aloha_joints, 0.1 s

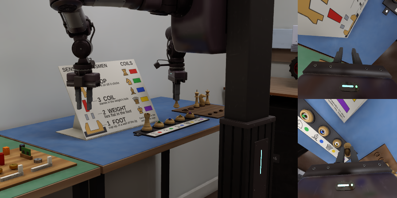R joints 88 45 -113 116 -68 -12 99, 379 -171 97, 0 0 -100, 86 -50 0, 17. L joints 99 76 -119 120 -70 -8 72, 360 327 126, 0 0 -100, -87 -50 0, 28. Torso joints 810. Base. Camera -912 1190 429, 72 -67 -18, -68 -73 0
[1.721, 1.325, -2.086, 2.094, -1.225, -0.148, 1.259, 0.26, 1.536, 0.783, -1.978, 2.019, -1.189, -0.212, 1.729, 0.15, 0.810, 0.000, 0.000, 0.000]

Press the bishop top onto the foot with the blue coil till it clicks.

[1.717, 1.324, -2.088, 2.092, -1.220, -0.150, 1.257, 0.26, 1.537, 0.678, -1.982, 2.061, -1.194, -0.221, 1.716, 0.00, 0.811, 0.000, 0.000, 0.000]
